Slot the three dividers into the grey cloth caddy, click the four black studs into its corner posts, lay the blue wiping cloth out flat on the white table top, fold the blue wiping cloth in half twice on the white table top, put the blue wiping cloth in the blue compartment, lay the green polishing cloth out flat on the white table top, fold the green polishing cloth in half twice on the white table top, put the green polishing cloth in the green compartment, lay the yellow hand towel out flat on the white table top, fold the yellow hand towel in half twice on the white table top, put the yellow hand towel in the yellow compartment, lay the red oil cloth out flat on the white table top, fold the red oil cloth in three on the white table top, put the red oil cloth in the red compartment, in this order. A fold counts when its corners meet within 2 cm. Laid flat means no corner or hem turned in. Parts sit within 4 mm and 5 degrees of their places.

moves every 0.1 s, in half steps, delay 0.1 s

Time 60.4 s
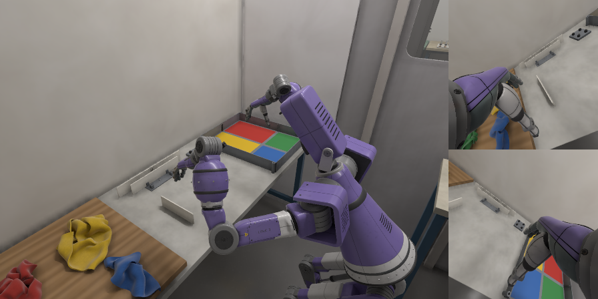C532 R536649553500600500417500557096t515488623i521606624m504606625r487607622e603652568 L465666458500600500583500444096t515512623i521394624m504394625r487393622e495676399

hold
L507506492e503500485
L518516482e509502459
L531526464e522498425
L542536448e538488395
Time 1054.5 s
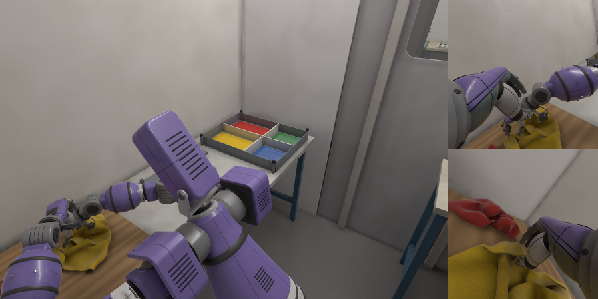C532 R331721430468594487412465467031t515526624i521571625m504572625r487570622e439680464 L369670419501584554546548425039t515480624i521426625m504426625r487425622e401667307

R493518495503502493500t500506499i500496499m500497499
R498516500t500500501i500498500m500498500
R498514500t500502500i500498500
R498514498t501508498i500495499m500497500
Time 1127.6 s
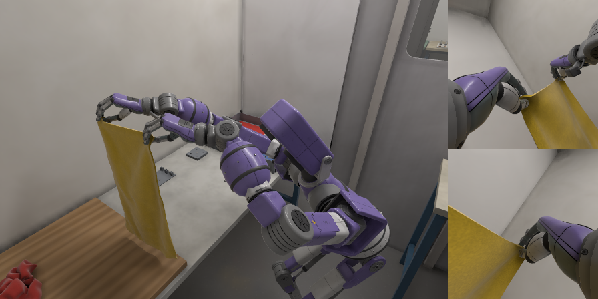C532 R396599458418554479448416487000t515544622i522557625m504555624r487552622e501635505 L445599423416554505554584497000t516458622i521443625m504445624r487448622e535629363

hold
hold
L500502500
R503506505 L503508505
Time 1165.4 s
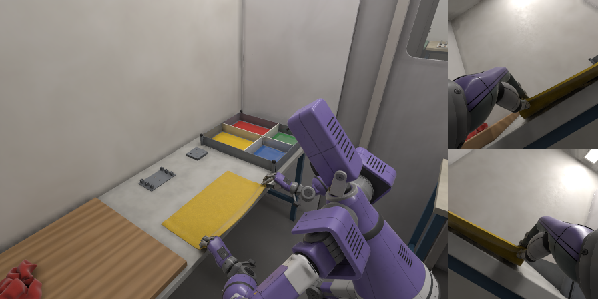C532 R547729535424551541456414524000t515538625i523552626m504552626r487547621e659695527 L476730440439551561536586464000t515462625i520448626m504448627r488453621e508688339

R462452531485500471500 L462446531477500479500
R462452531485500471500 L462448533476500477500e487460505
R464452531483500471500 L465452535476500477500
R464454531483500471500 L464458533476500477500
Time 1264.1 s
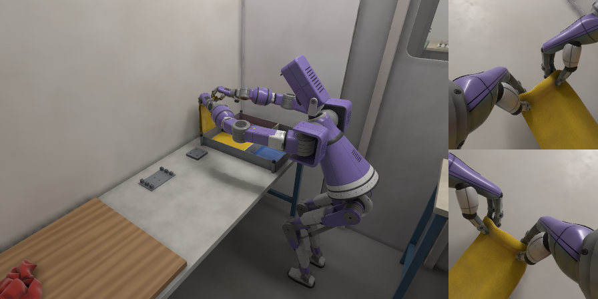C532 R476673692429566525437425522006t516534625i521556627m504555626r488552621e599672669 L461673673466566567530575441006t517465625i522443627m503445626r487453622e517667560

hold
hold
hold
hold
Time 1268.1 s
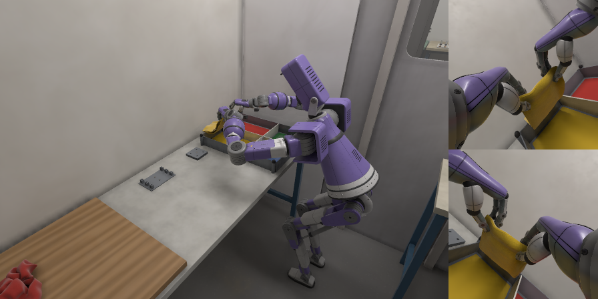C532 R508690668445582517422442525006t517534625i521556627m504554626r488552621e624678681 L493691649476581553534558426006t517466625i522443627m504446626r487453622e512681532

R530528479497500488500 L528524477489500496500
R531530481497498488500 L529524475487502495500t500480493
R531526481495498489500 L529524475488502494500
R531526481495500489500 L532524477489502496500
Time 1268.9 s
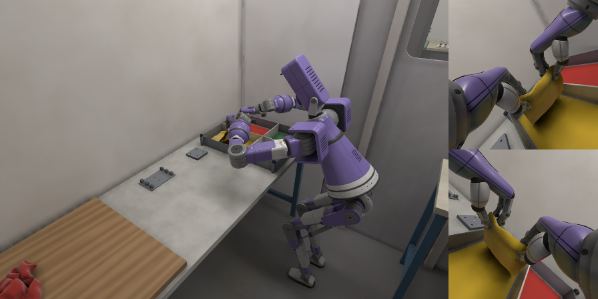C532 R521702659458590512414456526006t517533625i521556627m504554626r488552621e629679682 L506701639482590540537544418006t517466625i522443627m504446626r487453622e512682526

R523528485497500486500 L522532481487502495500
R523528485497500486500 L522530481487502495500
R525528484497498486500 L522530481487502495500
R526526486497500486500 L523528483487502495500i498514495
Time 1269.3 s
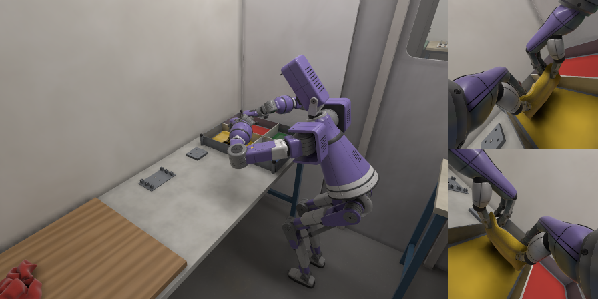C532 R526708655466593510410465526006t517533625i521555627m504554625r488552621e630679682 L512708635486593533537536414006t517466625i522444627m504446626r487453622e512682525

R526528486497500486500 L520528481487500495500
R524528487497498486500 L520528481487500495500
R518528490497498488500 L517528484487502495500
R515526493498500490500 L511526487489502496500
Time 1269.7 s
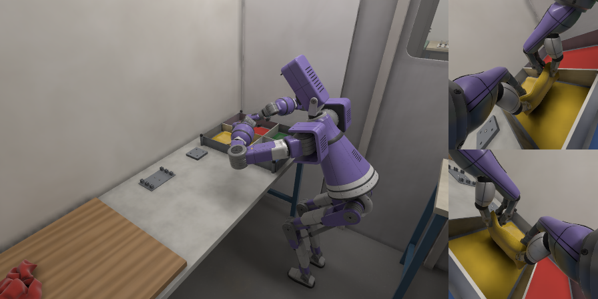C532 R531714651474596507407473526006t517533625i521555627m504554625r488552621e630680682 L517713632489596525538527412006t518466625i521443627m504447625r487453622e512683525

R513526493498500490500 L508528488491500496500
R513526493498500490500e498498500 L508528488491500496500
R511526495498500490500 L508528490491502496500
R509524496498500490500 L508526490491502498500
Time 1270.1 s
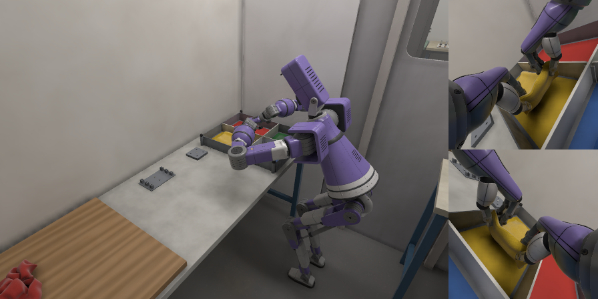C532 R534719649480598505406480526006t517533625i521555627m504554625r488552621e630681682 L519719629492598519538521410006t518466625i521443627m504447625r487453622e513684525

R509522496 L507522492491500498500
R508516498501500494500 L505518495
R504508501 Le498494502
R502504502500500498500
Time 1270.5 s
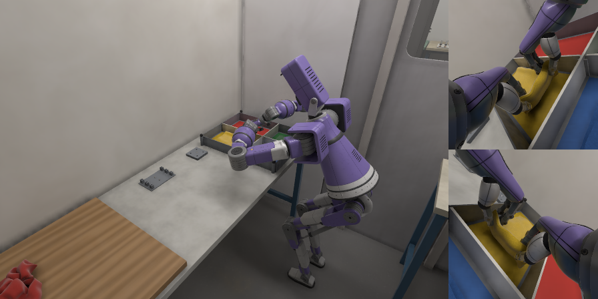C532 R535723648485599504405484526006t517533625i521555627m504554625r488552621e629682682 L521723628494599515538516409006t518466625i521444627m504447625r487453622e513685526

hold
L500502498
R500498502 L498500498
R495490505503500503500 L492490502502500502500
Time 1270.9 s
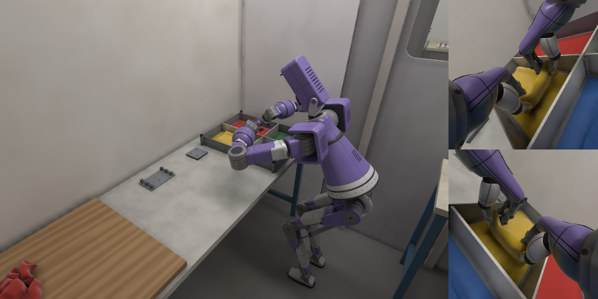C532 R535724648485599504405485526006t517533625i521555627m504554625r488552621e629683682 L521723628494599515538516409006t518466625i521444627m504447625r487453622e513685526

R490480510504502509500 L485478507507500505500
R483464514505502515500 L476464512514500507500
R475454516507502521500 L470454513518498508500
R472446521507502523500 L468448513523496509500i499515495
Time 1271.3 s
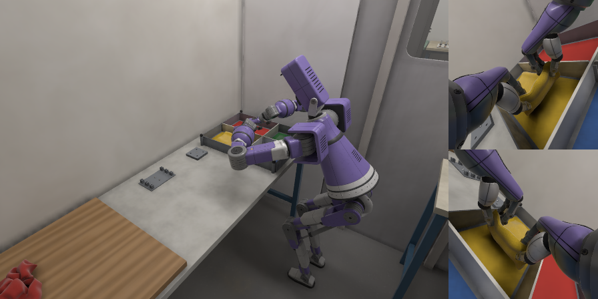C532 R532718650476597507407475526006t517533625i521555627m504554625r488552621e630682682 L517717631490597523538525411006t518466625i521444627m504447626r487453622e512684525

R475446524507502523500e507490503 L469446515523496509500
R475448524508504525500 L469448517523498509500t499479493m500506497
R474448522508504525500 L469450517523498511500m500507497
R470450521507502523500 L469454517521498510500
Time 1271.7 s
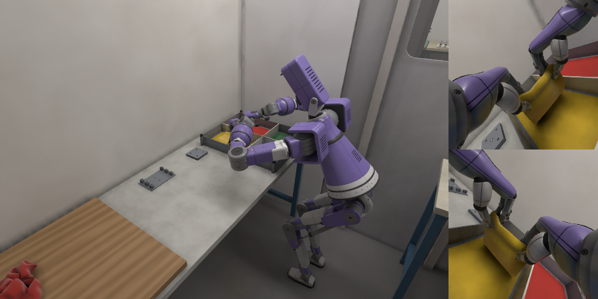C532 R525706654460591512413458526006t517534625i521556627m504554626r488552621e630681682 L510706635483591539537542417005t517465625i520443627m504446626r487453622e513683523

R468450523506502519500 L467454520518498508500m501507497
R469452527506504517500e490490500 L468454522516498509500i500516494e498492509
R467452528506504519500 L466454524516496509500
R465452528506502519500 L465454526516496509500
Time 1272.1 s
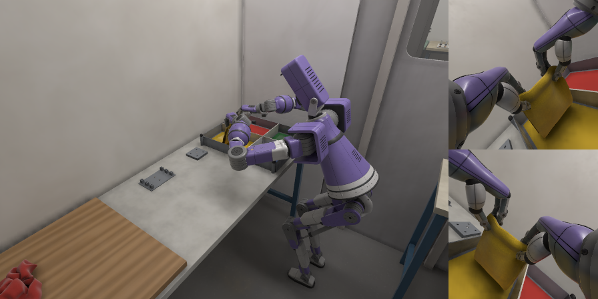C532 R518695660448583517421445526006t517535625i521556627m504554626r488552621e629680682 L503695640476583550536555425005t518465625i522443627m504446626r487453622e512683523

R465454528506502517500i499484494 L465456526516498509500
R463454529506502517500 L462454525516498509500i497516494
R461454527506502519500 L461454525516498509500
R461454527506504519500e478494495 L461454525518498508500
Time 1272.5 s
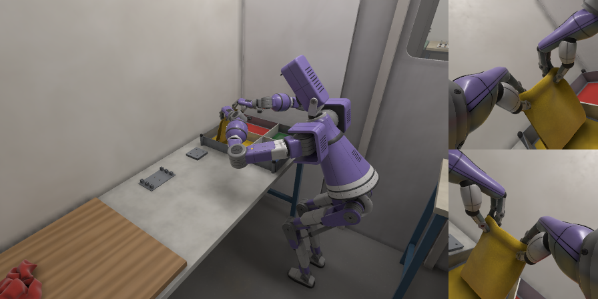C532 R510685666438575521429434524006t517535625i522556627m504555626r488552621e626679681 L495685646470575559534566432004t518464625i522443627m504446626r487453622e512683527

R463456527506504517500 L463456527518498508500
R464454524508502517500 L464458524516498509500
R462454525506502517500 L465456526514498509500e501492524
R461456527505502515500 L465458528514498507500
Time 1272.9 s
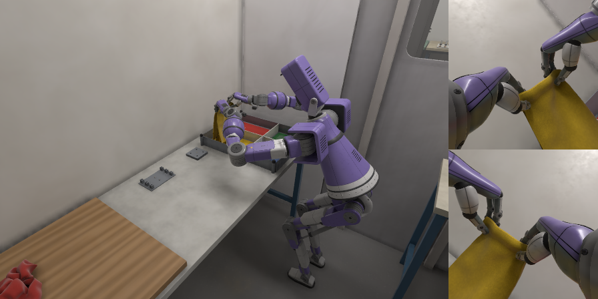C532 R501675672430566526438425522006t517535624i523556627m504555626r488552621e621678680 L487676652465566567530575441004t518464625i521442627m504446626r487453622e512683532

R461458527505502515500 L466456530514498507500
R463460527505502513500 L466456530514498507500m501508496
R465458526505502513500 L467452528514498507500
R467456526505502515500 L467458526512498508500
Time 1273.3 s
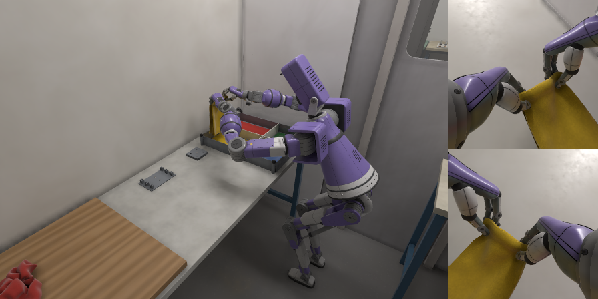C532 R493666678424558529446419521006t517535624i523556627m504555626r488552621e614677677 L479666658461557572527582449004t517463625i521442627m504446627r487453622e513681539

R464458524505502515500 L463460527512498508500
R463470527505502513500 L459472530512498506500
R463486527505502511500 L461486529512498506500
R465498526505502511500e469512478 L465494526512498506500
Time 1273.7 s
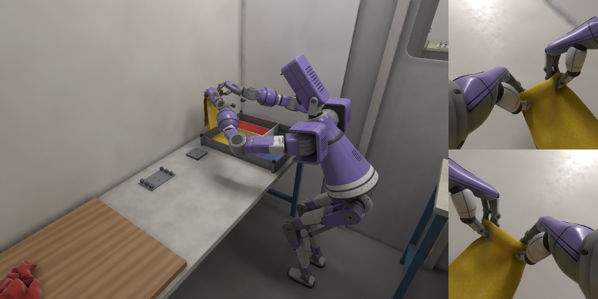C532 R485658684419549532454413518006t517535624i523557627m504555626r488552621e607677674 L470658665458550576524587457004t517463625i521442627m504446627r487453622e514679548

R466504524505502511500 L466502524512498506500t500481493
R470508521504502509500 L468510522510498506500
R473516518504502509500 L472516521507498505500
R484522512 L482522512
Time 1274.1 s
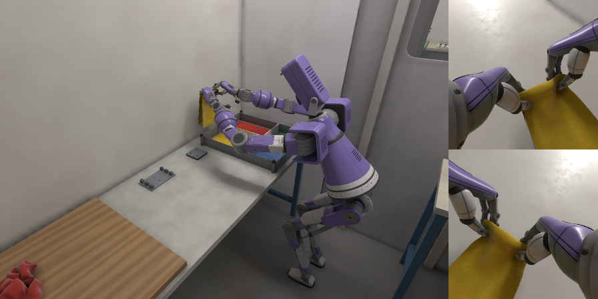C532 R477659689416543534460410516006t517535624i523557627m504555626r488552621e601680669 L463659670455542579521591463004t517463625i521442627m504446627r487453622e517681556

R493530506 L493530504502500502500
R501530504 L498532500
R502532502 L500532498
R502534500 L500532498
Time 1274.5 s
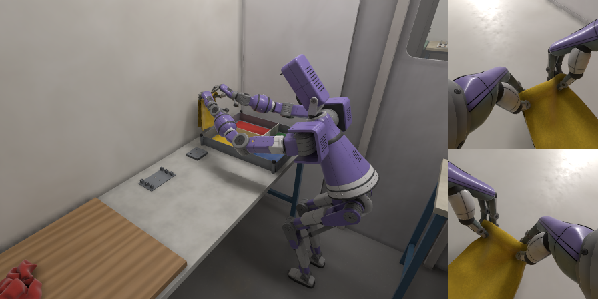C532 R476665690416541535462409516006t517535624i523557627m504555626r488552621e598686665 L461665671455541579520591464004t517463625i521442627m504446627r487453622e519686560

R500532500 L500534500
R500526500 L498528500
R500518502 L500518500
L500510500
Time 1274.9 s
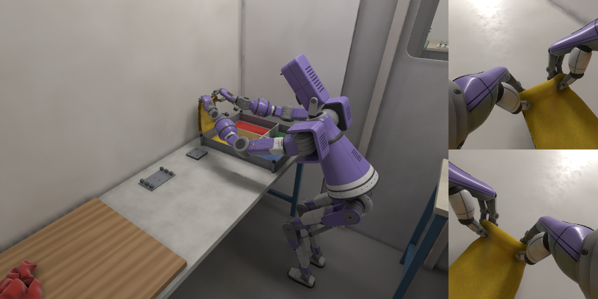C532 R476672690416541535462409516006t517535624i523557627m504555626r488552621e598691664 L461672671455541579520591464004t517463625i521442627m504446627r487453622e521691560

hold
hold
hold
hold
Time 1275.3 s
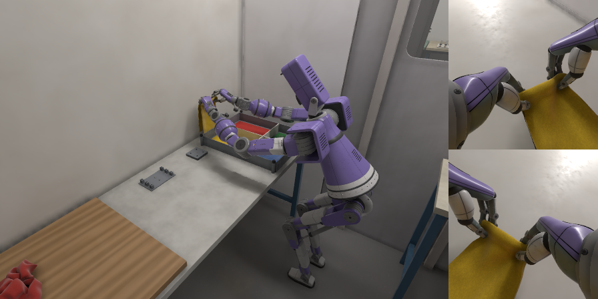C532 R476672690416541535462409516006t517535624i523557627m504555626r488552621e598692663 L461673671455541579520591464004t517463625i521442627m504446627r487453622e522692561

hold
hold
hold
hold
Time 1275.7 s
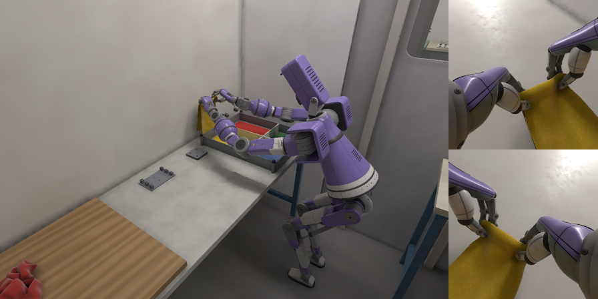C532 R476672690416541535462409516006t517535624i523557627m504555626r488552621e598692663 L461673671455541579520591464004t517463625i521442627m504446627r487453622e521692561

hold
hold
hold
hold
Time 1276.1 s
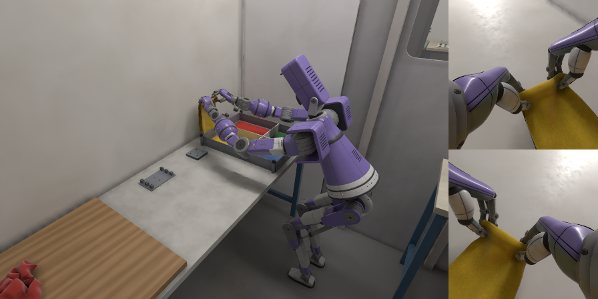C532 R476672691416541535462409516006t517535624i523557627m504555626r488552621e598692663 L461672671455541579520591464004t517463625i521442627m504446627r487453622e521691561

hold
hold
hold
hold
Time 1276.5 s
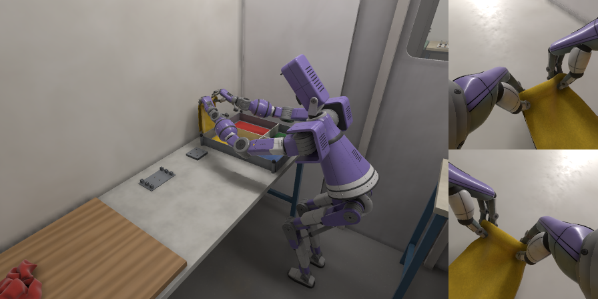C532 R476672691416541535462409516006t517535624i523557627m504555626r488552621e598692663 L461672671455541579520591464004t517463625i521442627m504446627r487453622e521691561

hold
hold
hold
hold
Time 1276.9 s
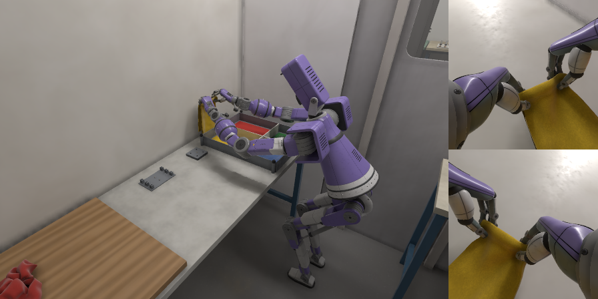C532 R476672691416541535462409516006t517535624i523557627m504555626r488552621e598692663 L461672671455541579520591464004t517463625i521442627m504446627r487453622e521691561

hold
hold
hold
hold
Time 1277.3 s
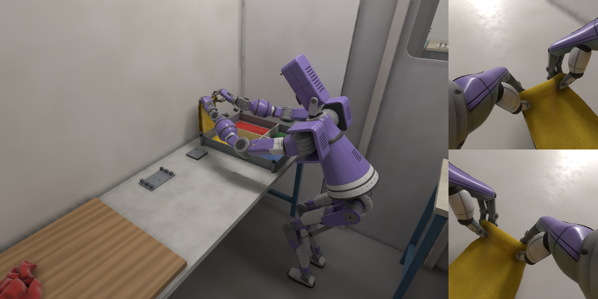C532 R476672691416541535462409516006t517535624i523557627m504555626r488552621e598692663 L461672671455541579520591464004t517463625i521442627m504446627r487453622e521691561

Re504488509
Re508476517
Re508468519
Re508464519
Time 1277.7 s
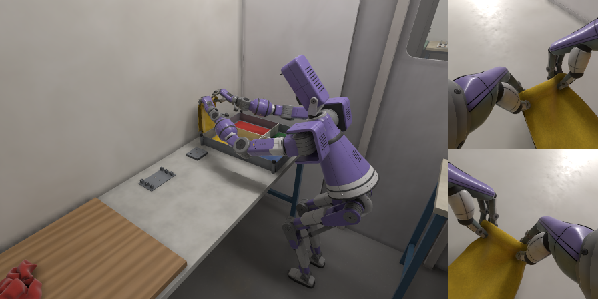C532 R476672690416541535462409516006t517535624i523557627m504555626r488552621e599689665 L461672671455541579520591464004t517463625i521442627m504446627r487453622e521692561

Re508462517
Re505460513
Re505456511
Re502454510
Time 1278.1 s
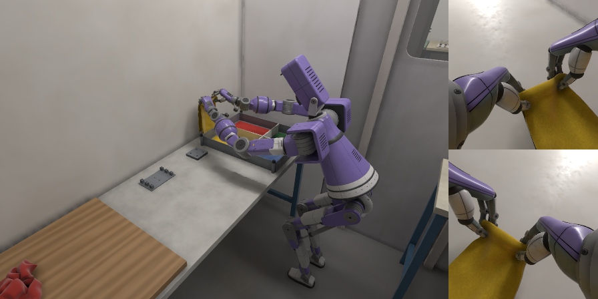C532 R476672690416541535462409516006t517535624i523557627m504555626r488552621e600681668 L461672671455541579520591464004t517463625i521442627m504446627r487453622e521692560

R500500500e499454506
Re498452502
Re498452500
Re495452497
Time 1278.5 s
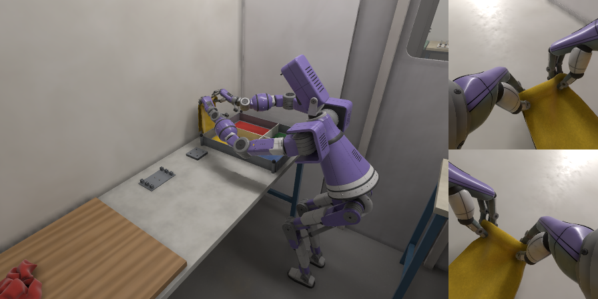C532 R476672690416540535463409515006t517535624i523557627m504555626r488552621e600671670 L461672671455541579520591465004t517463625i521442627m504446627r487453622e521692560

Re497460495
hold
hold
hold
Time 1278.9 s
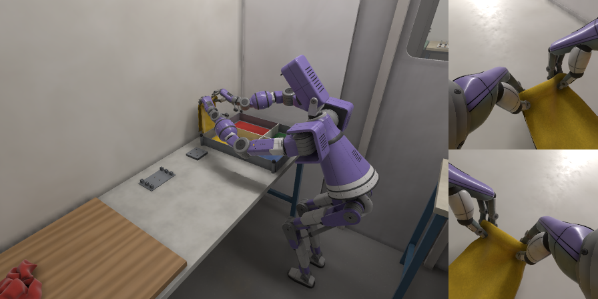C532 R476672691416541535462409516006t517535624i523557627m504555626r488552621e600663669 L461672671455541579520591464004t517463625i521442627m504446627r487453622e521692560

hold
hold
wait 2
Le495492495
hold
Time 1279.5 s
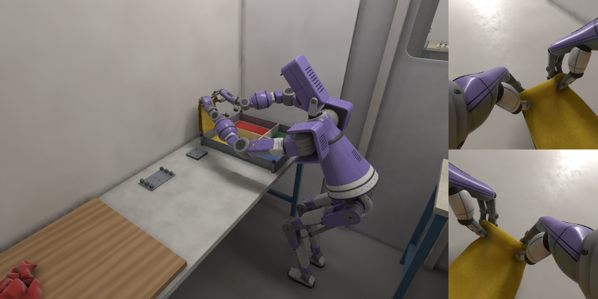C532 R476672690416541535462409516006t517535624i523557627m504555626r488552621e600663669 L461672671455541579520591464004t517463625i521442627m504446627r487453622e521692560

Le494488493
hold
Le495488495
hold
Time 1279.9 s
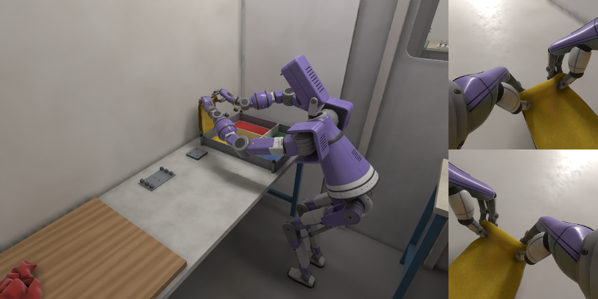C532 R476672690416541535462409516006t517535624i523557627m504555626r488552621e599663669 L461672671455541579520591465004t517463625i521442627m504446627r487453622e520689559

Le492484492
hold
Le490476492
Le488468490
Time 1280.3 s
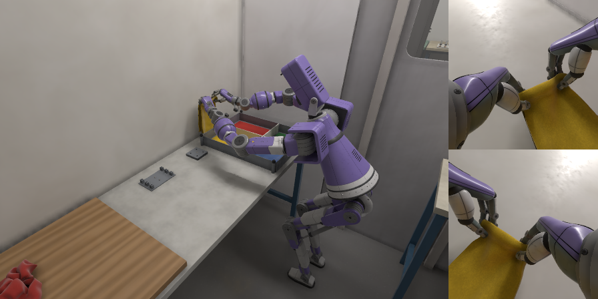C532 R476672690416541535462409516006t517535624i523557627m504555626r488552621e599663669 L461673671455541579520591464004t517463625i521442627m504446627r487453622e519687558

L500498500e488464490
Le490460492
Le492454493
Le495452497
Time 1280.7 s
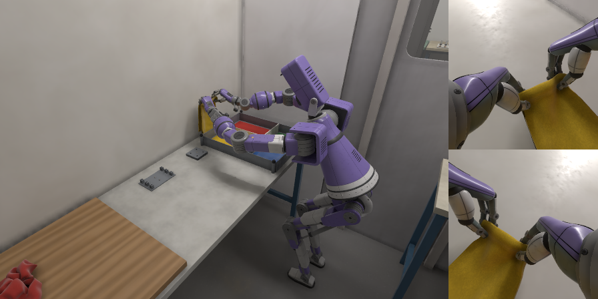C532 R476672691416541535462409516006t517535624i523557627m504555626r488552621e600664669 L461673671455541579520591464004t517463625i521442627m504446627r487453622e516679556

hold
hold
hold
hold
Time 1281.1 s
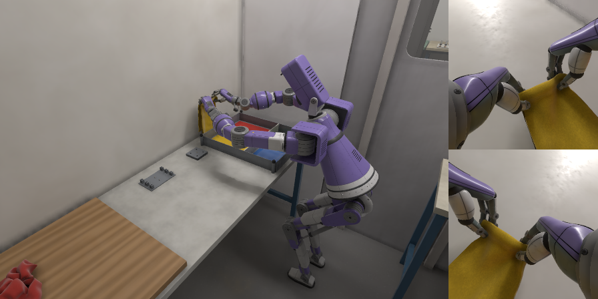C532 R476672690416541535462409516006t517535624i523557627m504555626r488552621e599663669 L461672671455541579520591465004t517463625i521442627m504446627r487453622e516673556

hold
hold
hold
hold
